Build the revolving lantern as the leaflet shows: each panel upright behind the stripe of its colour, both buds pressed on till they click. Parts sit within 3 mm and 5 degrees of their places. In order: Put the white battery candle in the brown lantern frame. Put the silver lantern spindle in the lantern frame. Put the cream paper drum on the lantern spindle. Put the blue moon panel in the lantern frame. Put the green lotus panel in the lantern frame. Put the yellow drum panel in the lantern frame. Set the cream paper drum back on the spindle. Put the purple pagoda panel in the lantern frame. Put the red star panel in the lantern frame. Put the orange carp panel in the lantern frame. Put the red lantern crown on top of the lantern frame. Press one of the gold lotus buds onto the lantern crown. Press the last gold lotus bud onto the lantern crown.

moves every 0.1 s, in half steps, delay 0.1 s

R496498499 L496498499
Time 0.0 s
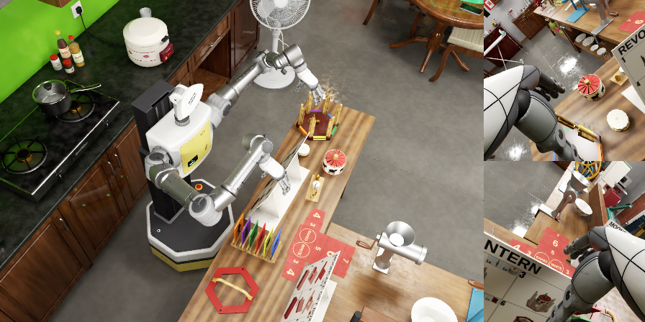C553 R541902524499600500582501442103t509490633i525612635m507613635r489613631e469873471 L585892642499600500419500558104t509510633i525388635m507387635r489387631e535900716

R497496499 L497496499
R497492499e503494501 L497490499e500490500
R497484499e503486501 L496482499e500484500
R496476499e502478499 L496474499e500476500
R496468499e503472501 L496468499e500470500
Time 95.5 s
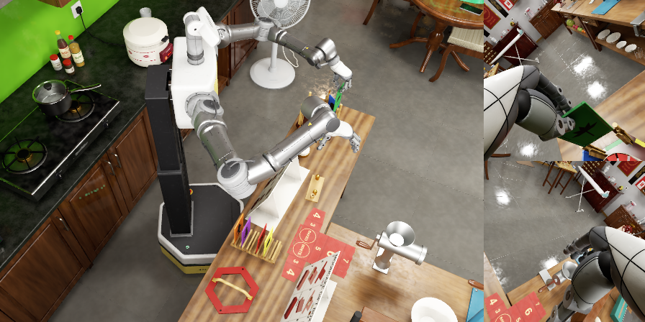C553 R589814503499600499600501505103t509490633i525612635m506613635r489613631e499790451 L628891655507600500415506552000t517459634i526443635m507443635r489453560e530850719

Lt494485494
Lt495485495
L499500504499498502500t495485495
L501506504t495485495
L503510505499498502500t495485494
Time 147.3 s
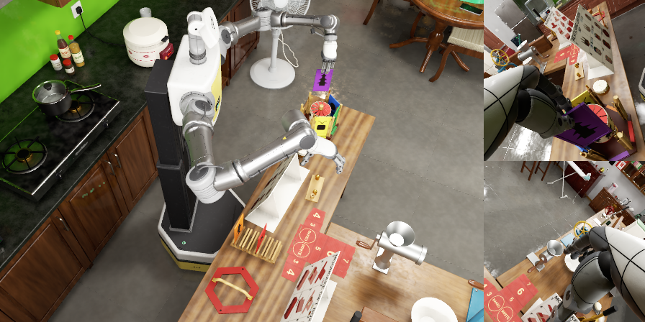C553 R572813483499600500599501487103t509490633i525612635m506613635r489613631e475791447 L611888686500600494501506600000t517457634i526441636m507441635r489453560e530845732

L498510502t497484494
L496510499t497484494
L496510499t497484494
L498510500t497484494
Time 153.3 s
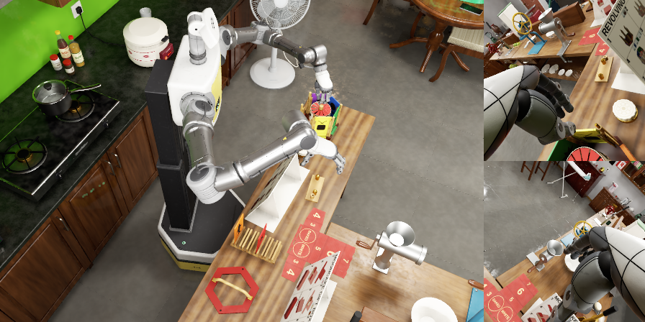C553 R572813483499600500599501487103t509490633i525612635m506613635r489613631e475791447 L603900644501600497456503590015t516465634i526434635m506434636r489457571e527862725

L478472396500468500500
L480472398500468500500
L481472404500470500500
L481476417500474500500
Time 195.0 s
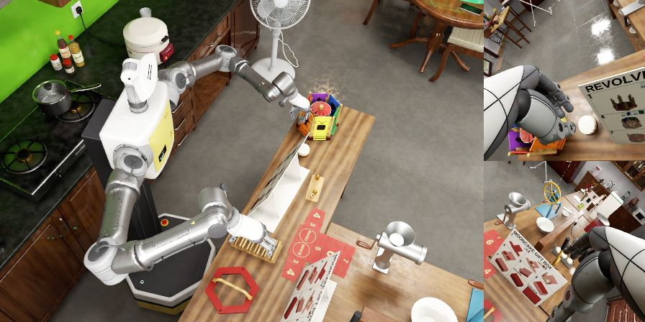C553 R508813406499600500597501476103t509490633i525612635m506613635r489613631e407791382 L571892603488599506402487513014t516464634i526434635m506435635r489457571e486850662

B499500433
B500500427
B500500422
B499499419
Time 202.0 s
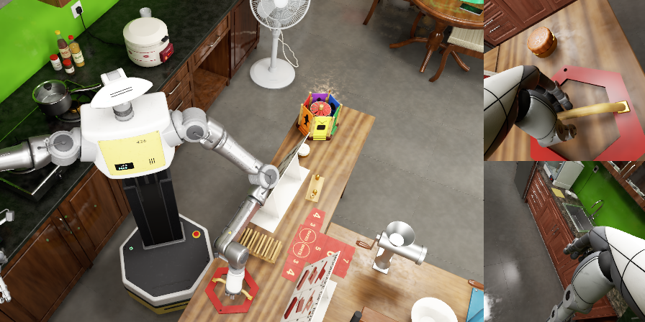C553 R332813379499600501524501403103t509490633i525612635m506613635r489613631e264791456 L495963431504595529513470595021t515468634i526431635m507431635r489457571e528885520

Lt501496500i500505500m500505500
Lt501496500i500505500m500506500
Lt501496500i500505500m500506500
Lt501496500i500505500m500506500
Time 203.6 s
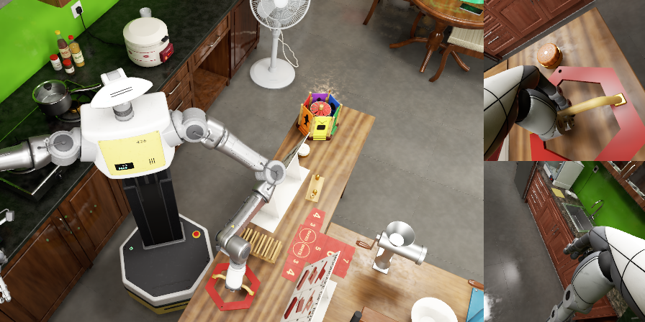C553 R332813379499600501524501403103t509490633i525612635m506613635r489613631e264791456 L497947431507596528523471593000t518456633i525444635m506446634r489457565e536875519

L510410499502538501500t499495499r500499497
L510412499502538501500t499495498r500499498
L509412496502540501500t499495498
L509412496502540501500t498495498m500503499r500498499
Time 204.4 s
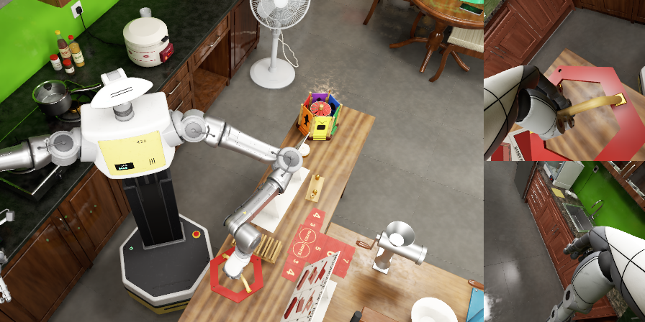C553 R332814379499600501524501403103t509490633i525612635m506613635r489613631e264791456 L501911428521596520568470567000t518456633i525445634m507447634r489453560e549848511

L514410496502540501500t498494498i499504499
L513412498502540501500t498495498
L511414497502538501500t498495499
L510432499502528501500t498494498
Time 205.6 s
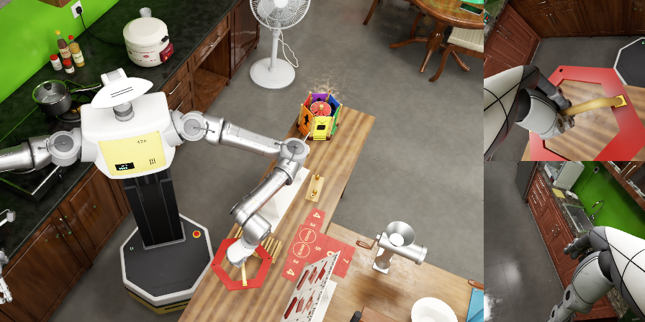C553 R334814378500600501525501403103t509490633i525612635m506613635r489613631e266791456 L506885427528595511589470535000t518456633i526445635m507447635r489453560e553831508

Lt497494498 B492531537
Lt497494498 B491538547
Lt497494498 B489544555
Lt497494498 B487550563
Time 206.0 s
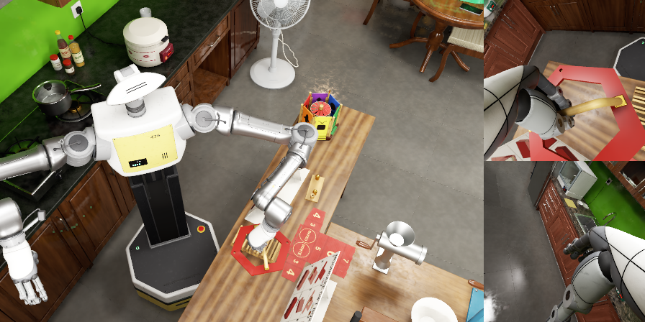C553 R362814379500600501535501406103t509490633i525612635m506613635r489613631e286791448 L528885445526595514585470544000t518456633i526445635m507447635r489453560e566831530

Lt497494498 B485556568
Lt497494498 B484560574
Lt497494498 B483563579
Lt497494498 B482566583
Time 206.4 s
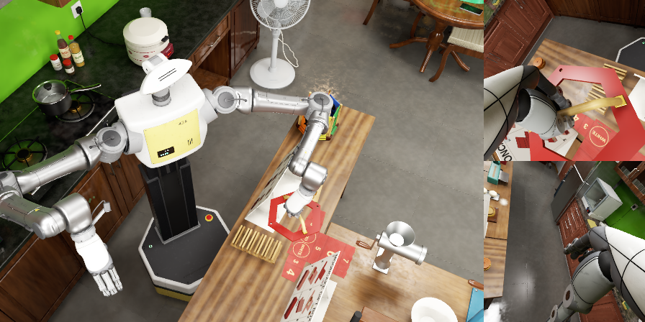C553 R413814386499600501552501415103t509490633i525612635m506613635r489613631e325791441 L563885484523595519575470559000t518456633i526445635m507447635r489453560e584831575

Lt497494498 B481568584
Lt497494498 B481568585
Lt496494498 B481568585
Lt496494498 B481566582
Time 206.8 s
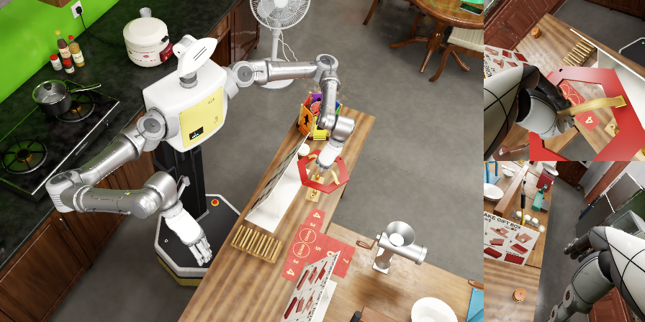C553 R475814411499600500571501430103t509490633i525612635m506613635r489613631e375791442 L597885541518595524558470576000t518456633i526445635m507447634r489453560e594831634

Lt496494498 B482564579
Lt496494498 B483561576
Lt496494498 B485556571
Lt496494498 B486552565
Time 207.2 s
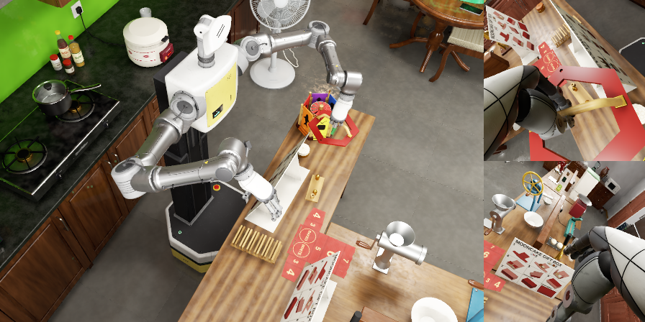C553 R525813447499600500585501448103t509490633i525612635m506613635r489613631e421791454 L614885602512596527539471587000t517456634i525445635m507447634r489453560e590831691

Lt496494498 B488546557
Lt496494497 B490540549
Lt496494497i499503499 B493532541
Lt496494498 B495525531
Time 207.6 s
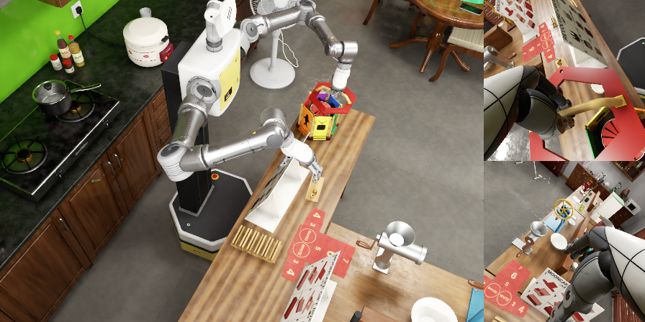C553 R556813481499600499593501463103t509490633i525612635m506613635r489613631e452791469 L618885648507596528524471593000t518456633i525445635m507447634r489453560e579831732

Lt500493498i499504499 B496517521
Lt500492498 B498509511
Lt500493498
Lt500493498
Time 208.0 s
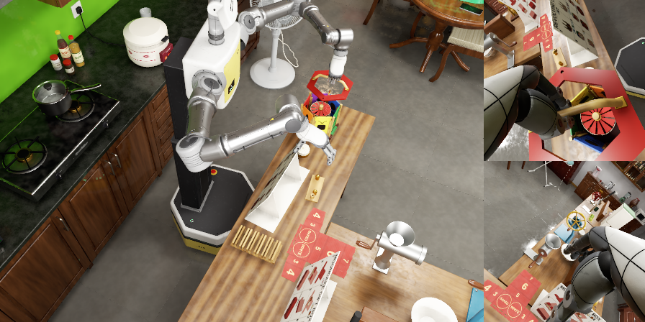C553 R567813495499600499595501469103t509490633i525612635m506613635r489613631e464791476 L617885667505596529518471594000t518456633i525445635m507448634r489453560e573831747

Lt500493497i499505498
Lt500492497m499503498
Lt500492497
Lt500492498
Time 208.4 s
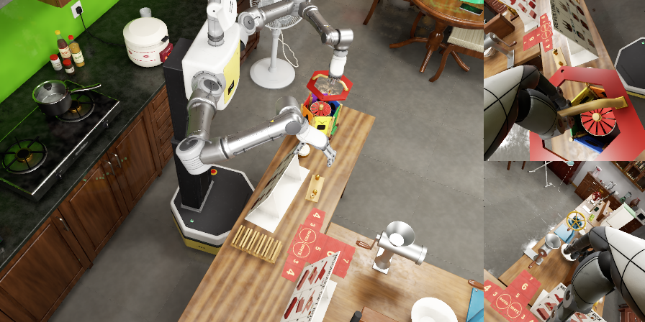C553 R567814493499600500595501469103t509490633i525612635m506613635r489613631e465791476 L617885665505595529518470594000t518456633i526445635m507448634r489453560e573831747

hold
hold
hold
L486518501500504500500
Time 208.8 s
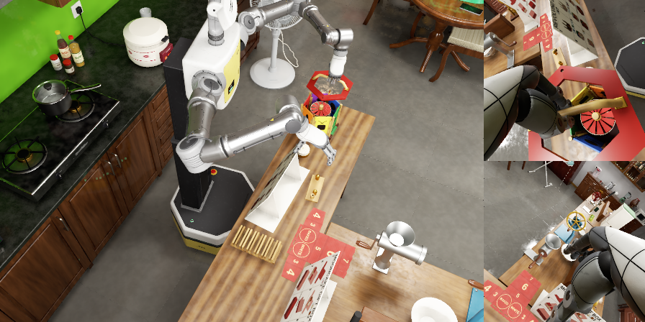C553 R567813494499600500595501469103t509490633i525612635m506613635r489613631e465791476 L617885666505596529518470594000t518456634i526445635m506448634r489453560e573831747

L478538505500506500500
L476544507500508502500
L480534507498506502500
L488520505
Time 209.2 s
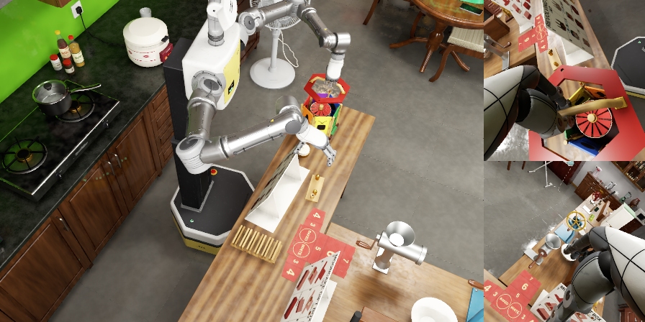C553 R567813494499600500595501469103t509490633i525612635m506613635r489613631e465791476 L614891666505595529521470593000t518456634i526445635m506448634r489453560e571834748

L494506502
hold
hold
hold
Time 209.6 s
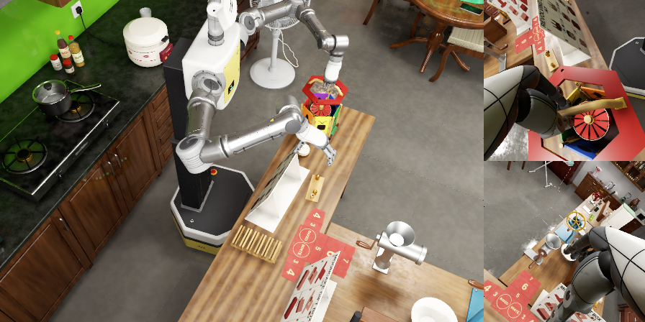C553 R567813494499600500595501469103t509490633i525612635m506613635r489613631e465791476 L612894667505596528522471593000t518456634i526445635m506448634r489453560e571835748

hold
L496498502
L496498504
hold
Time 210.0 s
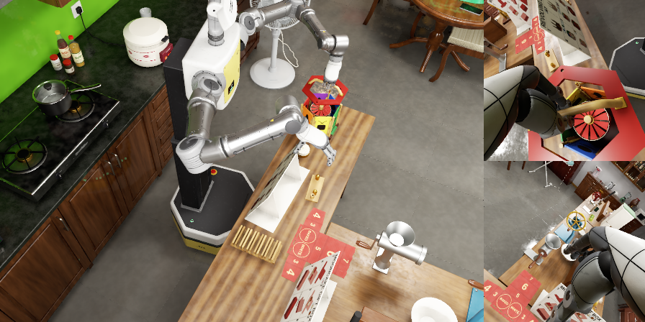C553 R567813494499600500595501469103t509490633i525612635m506613635r489613631e465791476 L612894667505596528522471593000t518456634i526445635m506448634r489453560e570835749

hold
hold
L498524500
L498552502
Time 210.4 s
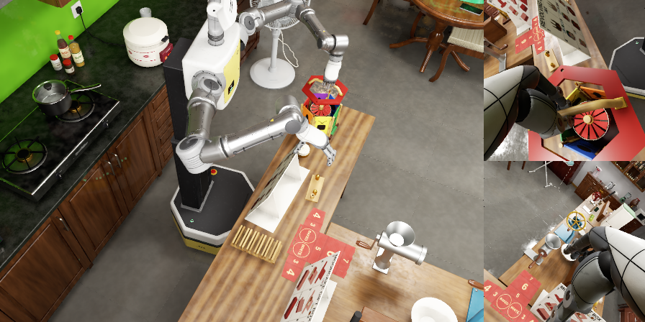C553 R567813494499600500595501469103t509490633i525612635m506613635r489613631e465791476 L612894667505596528522471593000t518456634i526445635m506448634r489453560e570835749

L498570502
L498568500
L498558500
L498542500
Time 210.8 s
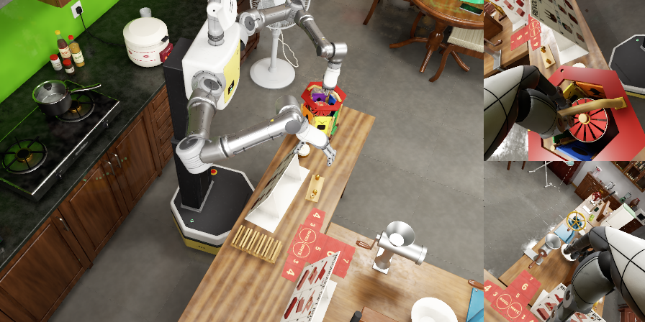C553 R567813494499600500595501469103t509490633i525612635m506613635r489613631e465791476 L612907667505596529522471593000t518456634i526445635m506448634r489453560e569842747

L496522502
L496506502
hold
hold
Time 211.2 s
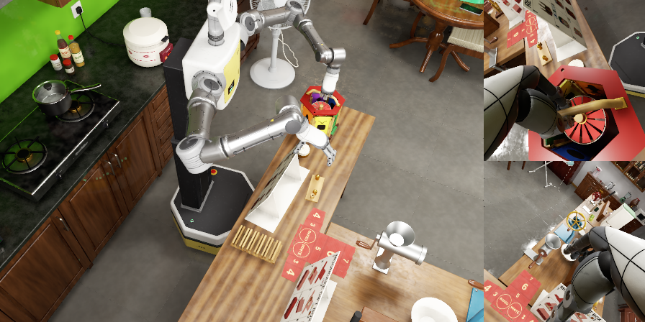C553 R567813494499600500595501469103t509490633i525612635m506613635r489613631e465791476 L612913667505596529522471593000t518456634i526445635m506448634r489453560e569845747

hold
L500500502
L500504502
L498508502
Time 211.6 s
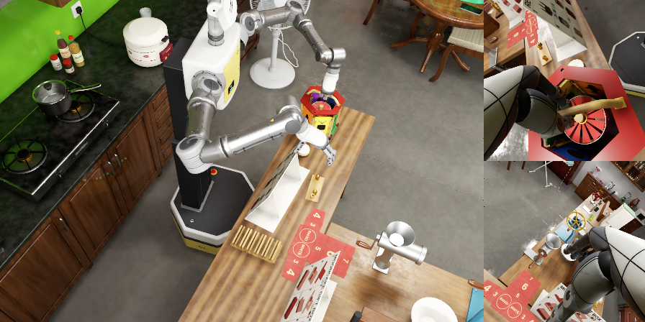C553 R567813494499600500595501469103t509490633i525612635m506613635r489613631e465791476 L612913667505596528522471593000t518456634i526445635m506448634r489453560e569845747

L496508502
L496508502
L498510500
L498510500
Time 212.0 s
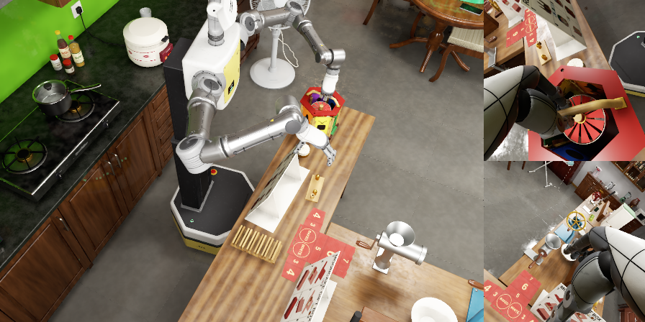C553 R567813494499600500595501469103t509490633i525612635m506613635r489613631e465791476 L612915667505596528522471593000t518456634i526445635m506448634r489453560e568847747

L498510502
L498510502
L496510502
L496508500
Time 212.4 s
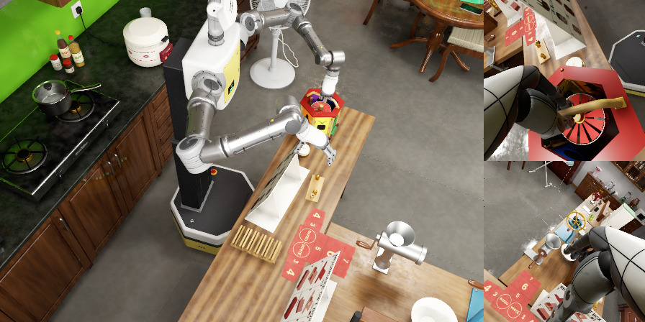C553 R567813494499600500595501469103t509490633i525612635m506613635r489613631e465791476 L612917667505596528522471593000t518456634i526445635m506448634r489453560e568848746

L498508500500502498500
hold
L498500502500500500500
hold
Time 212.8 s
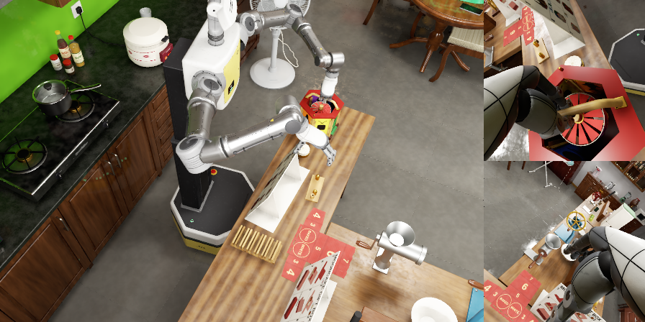C553 R567813494499600500595501469103t509490633i525612635m506613635r489613631e465791476 L612920667506596528523471593000t518456634i526445635m506448634r489453560e568849746

hold
Lt502495498i499504499m500502499
Lt500498500i500501500m500501500
Lt500501500i500500499m500499500
Li500500499
Lt500501500i500499500m500499500
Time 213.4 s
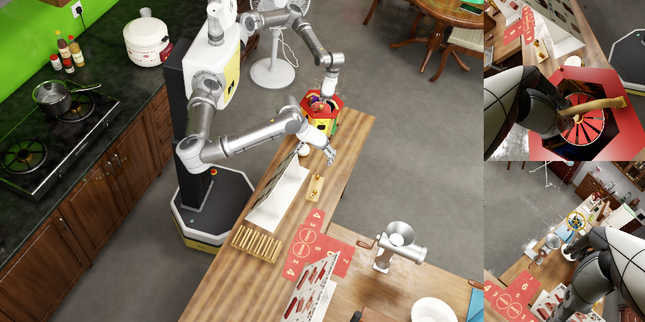C553 R567813494499600500595501469103t509490633i525612635m506613635r489613631e465791476 L612919667506596529523471593000t517457634i526444635m506447635r489453560e568849746

Li500498500m500499500
Lt499504500i500496500m500496500
Lt499508500i500492500m500489500r500502503
Lt498511500i499489500m500485500r500503507
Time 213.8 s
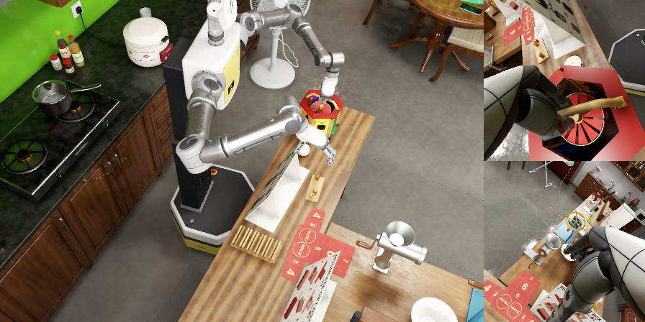C553 R567813494499600500595501469103t509490633i525612635m506613635r489613631e465791476 L612919667506596529523471593001t517459634i526441635m506443634r489453561e568849746

Lt498512500i499488500m500486500r500503507
Lt498512500i500489500m500489500r500501506
Li500492500m500492501r500500504
Lt499504500
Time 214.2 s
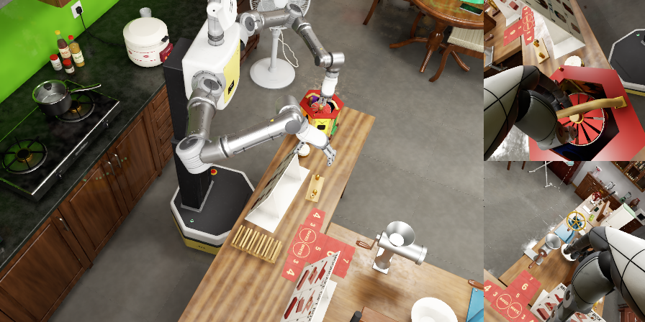C553 R567813494499600500595501469103t509490633i525612635m506613635r489613631e465791476 L612919667506596529523471593032t515474634i526426635m506426635r489457569e568849746

Lt500501500
L498494502r500500501
L498472502
L498446498
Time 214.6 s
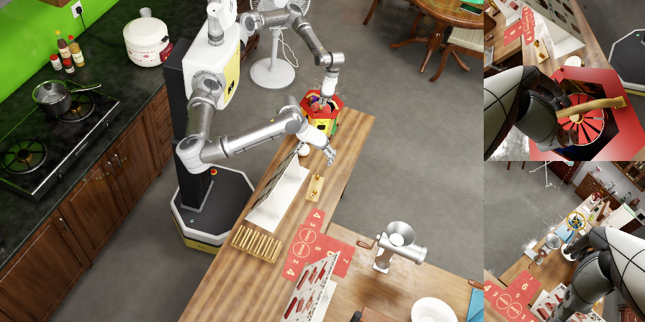C553 R567813494499600500595501469103t509490633i525612635m506613635r489613631e465791476 L612919667506596529523471593037t514476634i526423635m506423635r489456571e568849746

L497424484498502500500
L494418464
L491438430494504502500
L490468400490508504500
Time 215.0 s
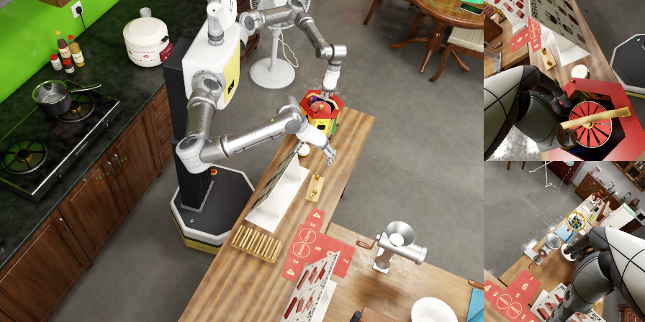C553 R567813494499600500595501469103t509490633i525612635m506613635r489613631e465791476 L612904662507596527524472593037t514476634i526423635m506423635r489456571e571843746

L489496388490510504500
L489510386490510504500
L485522389490508504500
L483528391488508503500
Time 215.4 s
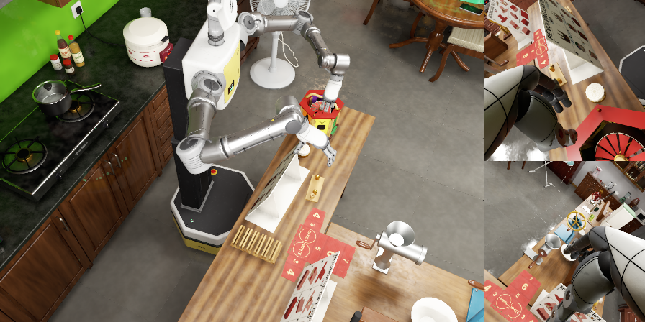C553 R567814494499600500595501469103t509490633i525612635m506613635r489613631e465791476 L610904638504598520531479593037t514476634i526423635m506423635r489456571e579849732

L483534393488508503500
L483540395488508503500
L486544397488508501500
L486544397488508501500
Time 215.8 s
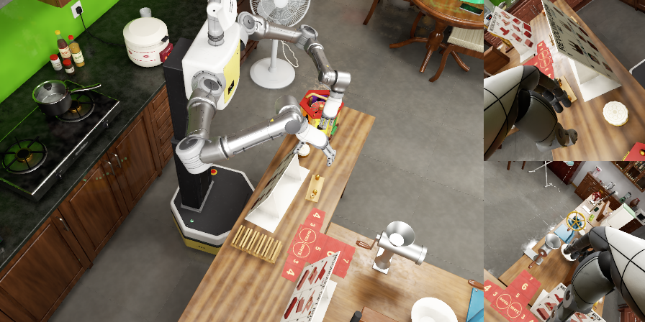C553 R566813494499600500595501469103t509490633i525612635m506613635r489613631e465791476 L607911615503599513537487592037t514476634i526423635m506423635r489456571e584859714

L486548401490508502500
L486552403490508502500
L488556404488508501500
L488564412488508501500
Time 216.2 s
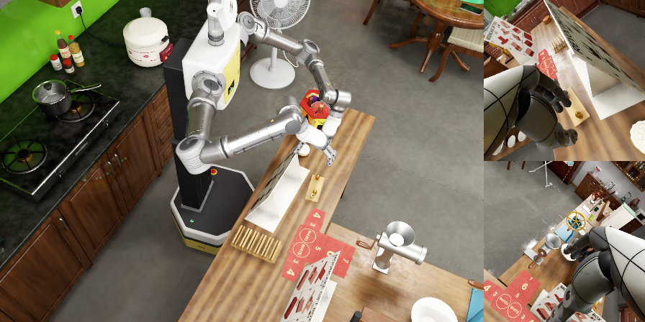C553 R567814493499600500595501469103t509490633i525612635m506613635r489613631e465791476 L605922593501600507542494590037t514476634i526423635m506423635r489456571e585867695

L489580426490506500500
L492592444492504500500
L495602468
L497604488
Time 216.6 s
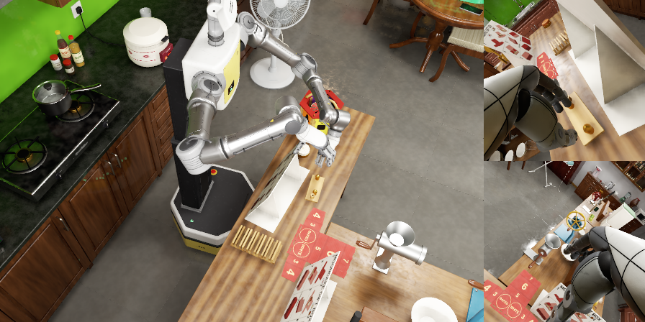C553 R567814493499600500595501469103t509490633i525612635m506613635r489613631e465791476 L603939578499600501547499589037t514476634i526423635m506423635r489456571e582874679

L498594498
L496576502
L496544504
hold
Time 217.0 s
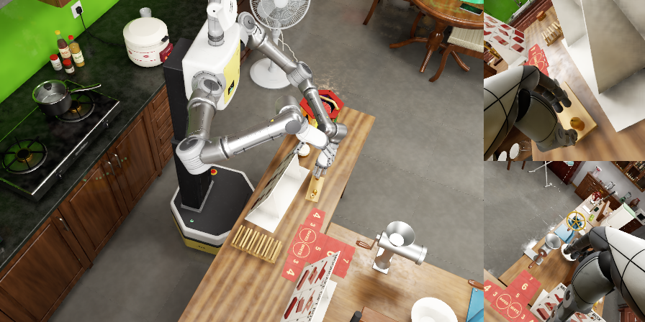C553 R567814494499600500595501469103t509490633i525612635m506613635r489613631e465791476 L602957577499600501546500589037t514476634i526423635m506423635r489456571e576880671

hold
hold
hold
L498518496
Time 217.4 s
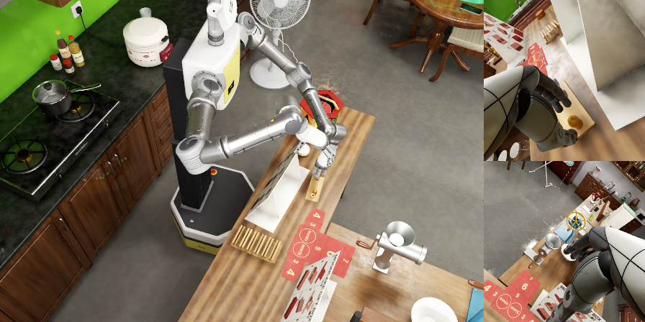C553 R567814494499600500595501469103t509490633i525612635m506613635r489613631e465791476 L602957577500600501546499589037t514476634i526423635m506423635r489456571e575881670

L496536492
L494542492
L496534498
L498520502
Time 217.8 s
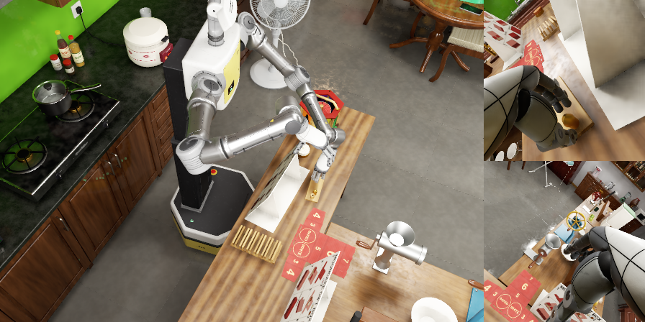C553 R567814493499600500595501469103t509490633i525612635m506613635r489613631e465791476 L602964575500600501546500589037t514476634i526423635m506423635r489456571e573882666

hold
L498498504
hold
Lt500499500m500502500
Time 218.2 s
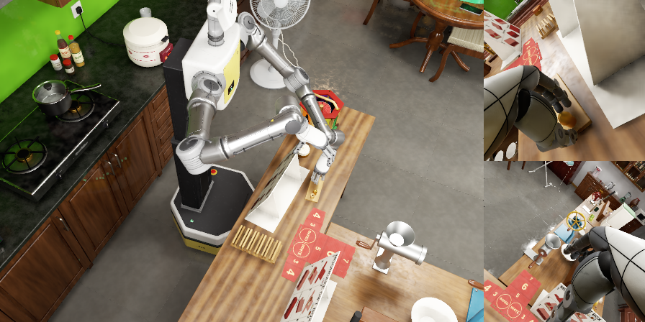C553 R567813494499600500595501469103t509490633i525612635m506613635r489613631e465791476 L602966575500600501546499589037t514476634i526423635m506423635r489456571e572883664

Lt501496500i500504500m500505500
Lm500505500
Lt501496500i500504500m500505500
Lt500497500i500504500m500505500
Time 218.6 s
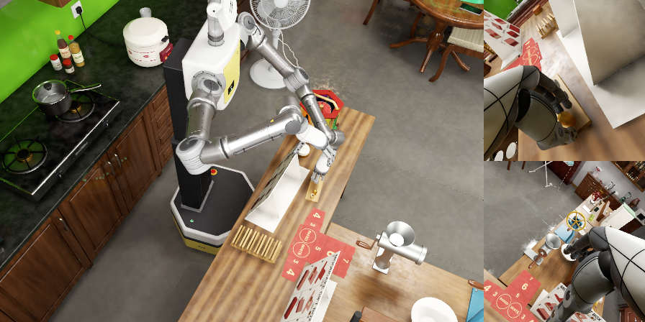C553 R567814493499600500595501469103t509490633i525612635m506613635r489613631e465791476 L602966575500600501546499589029t515472634i526427635m506428635r489456571e572883664

Lt500497501m500505500
Lt500497501i500504501m500505500
Lt501496500i500504500m500505500
Lt501494500i500505500m500505500
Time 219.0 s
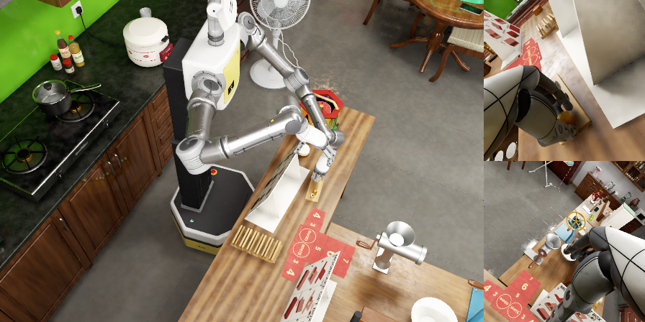C553 R567814494499600500595501469103t509490633i525612635m506613635r489613631e465791476 L602966575500600501546499589020t515469635i526431636m506434636r489456571e572883664

Lt501494500i500506500m500505500
L498494504t500500499i500505500m500501500
L498472504t500500499i500506500
L498448502t501493498i500502499m500504498e521482521
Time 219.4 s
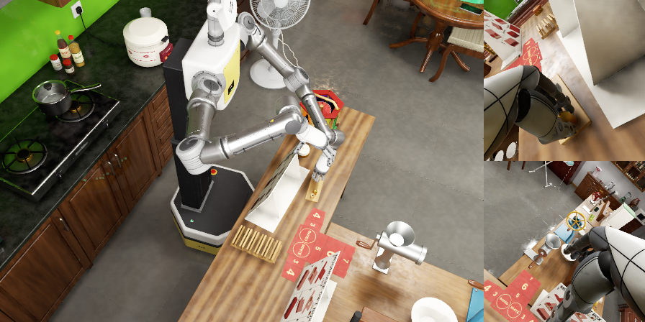C553 R567814494499600500595501469103t509490633i525612635m506613635r489613631e465791476 L602966575500600501546499589014t516467635i526437636m506436636r489456571e572883665

L500418502t502485497i499503498m500507497r500500498
L502398504t502479494i498506497m500509496r500500497
L502388508t502479493i498509496m500511495r500500497
L501388514t502480494i498510497r500500497
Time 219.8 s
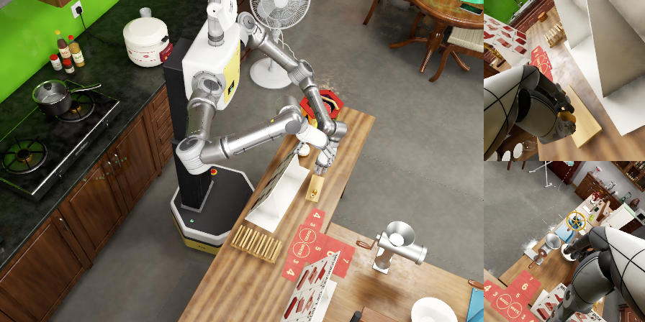C553 R567814494499600500595501469103t509490633i525612635m506613635r489613631e465791476 L602948576501600500546499589010t516464634i526437635m507437636r489456569e577879672

L505394534t502481494m499511495r500500497
L510406556t502481494i498509497r500500497
L515426579t502481494r500500497
L518442595t502481494r500499497
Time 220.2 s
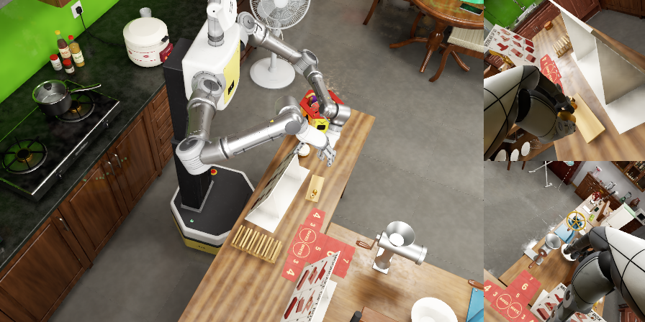C553 R567814493499600500595501469103t509490633i525612635m506613635r489613631e465791476 L604928583501600500546499589010t516464634i526438635m507437636r489456565e583872683

L520450603t502481493r500499497
L523452607t502481493
L521454607t502481494r500499498
L519454607t502481494
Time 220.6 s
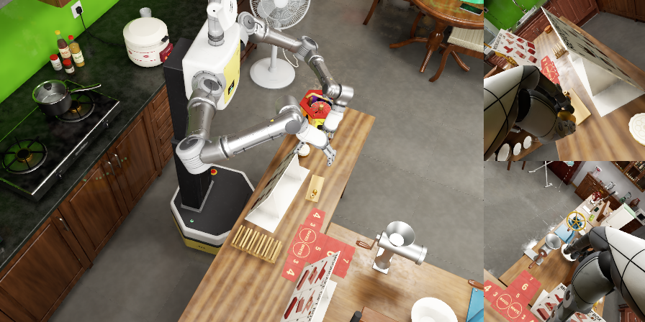C553 R567813494499600500595501470103t509490633i525612635m506613635r489613631e465791476 L608917604501600500546499589010t516463634i526438635m506437636r489455562e584866702

L519452605t502481494r500499499e495456580
L519454605t502481494r500499499
L521456605t502481494
L521460607t501481494
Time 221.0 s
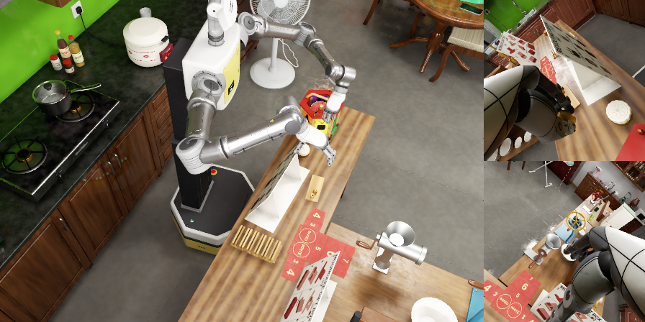C553 R567814494499600500595501469103t509490633i525612635m506613635r489613631e464791476 L612908625501600500546499589010t516464634i526438635m506437636r489454560e582858720

L523470611t501481494
L523480611t501481494
L525490617t501481494
L523496619t501481494
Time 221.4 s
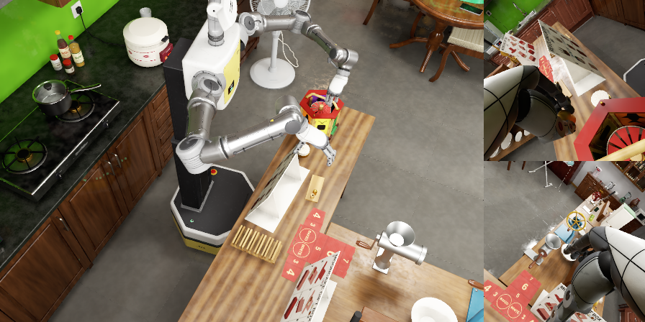C553 R567813494499600500595501469103t509490633i525612635m506613635r489613631e465791476 L617902648501600500546500589010t516463634i526438635m506437636r489454560e577850735

L523496617t501481494
L521496611t501481494
L521500611t501481494e475472535
L519512609t501481493e477478529
